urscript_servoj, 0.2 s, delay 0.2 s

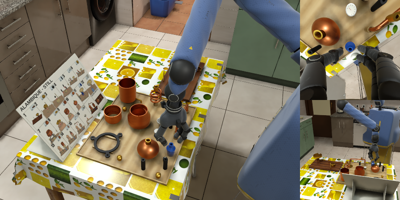R joints 118 -1 -112 124 -56 11 -37, 467 163 101, -1 0 -100, -34 -94 0, 39, tips 0 -31 176, 15 31 178, -15 31 178. Torso joints 580. Base. Camera -27 792 1046, 52 -53 -67, -71 -71 0
servoj([2.0596, -0.0241, -1.9596, 2.1645, -0.9786, 0.2001, -0.6468])
rq_move(189)
set_thumb([0.000, -0.031, 0.176])
set_index([0.015, 0.031, 0.178])
set_middle([-0.015, 0.031, 0.178])
set_torso([0.580])
set_base([0.000, 0.000, 0.0000])

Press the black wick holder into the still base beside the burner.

servoj([2.0342, -0.0356, -1.9777, 2.1583, -0.9753, 0.1690, -0.6494])
rq_move(211)
set_thumb([0.000, -0.026, 0.177])
set_index([0.015, 0.027, 0.178])
set_middle([-0.015, 0.028, 0.178])
